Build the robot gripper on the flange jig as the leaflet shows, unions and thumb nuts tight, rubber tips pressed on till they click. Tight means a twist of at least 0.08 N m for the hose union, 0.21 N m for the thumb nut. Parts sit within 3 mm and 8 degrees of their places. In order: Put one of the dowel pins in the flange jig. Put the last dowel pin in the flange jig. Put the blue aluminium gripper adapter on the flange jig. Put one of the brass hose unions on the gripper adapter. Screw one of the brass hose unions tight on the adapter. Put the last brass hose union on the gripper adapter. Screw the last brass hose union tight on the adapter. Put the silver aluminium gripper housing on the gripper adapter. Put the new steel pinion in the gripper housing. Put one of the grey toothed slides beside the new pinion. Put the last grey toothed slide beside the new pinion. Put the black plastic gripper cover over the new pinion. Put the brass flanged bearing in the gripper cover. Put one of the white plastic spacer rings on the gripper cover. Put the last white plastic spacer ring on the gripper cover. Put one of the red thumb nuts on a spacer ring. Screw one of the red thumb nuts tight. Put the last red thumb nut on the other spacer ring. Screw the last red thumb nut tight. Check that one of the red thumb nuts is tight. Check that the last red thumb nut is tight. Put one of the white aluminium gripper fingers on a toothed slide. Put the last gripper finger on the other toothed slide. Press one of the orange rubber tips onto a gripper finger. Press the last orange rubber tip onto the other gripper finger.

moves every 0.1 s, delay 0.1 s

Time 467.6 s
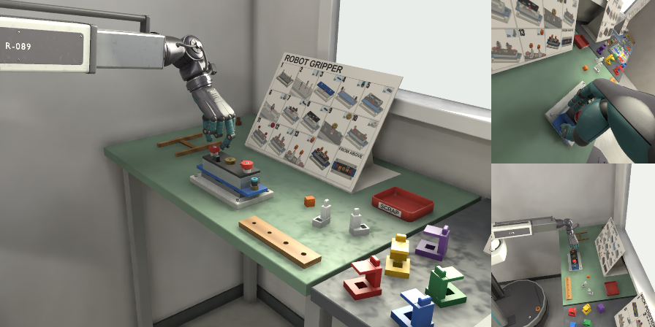C522 R485608553489599509578514439035t515522622i523572623m506572623r491531578l482532571e450550544

R498500495
R497500495
R496500495
R496501495
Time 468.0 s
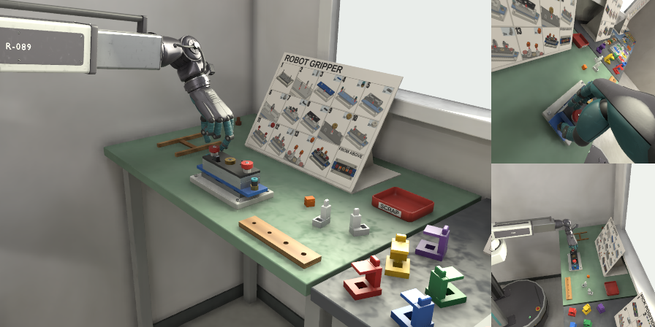C522 R484608551489599510578515440037t515522622i523572623m507575623r491531578l482532571e449550541

R496501495
Rm498495499
Rm498493499
hold
Rm497491498
R497500498
R496500498m497490498
R494500498m497489498
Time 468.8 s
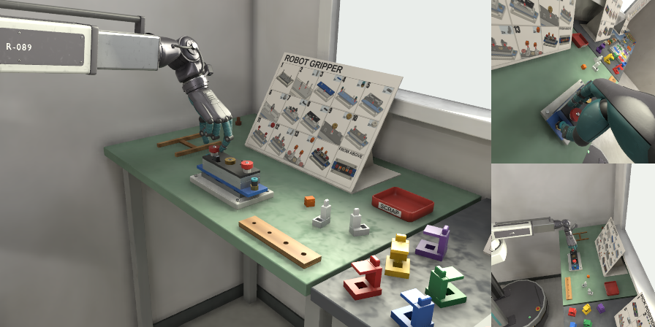C522 R483608550489599510579514440038t515522622i523572623m508577624r491531578l482532571e448550540

R493501498m496488497
R493501498m496486497
Rm498483496
Rm499482495
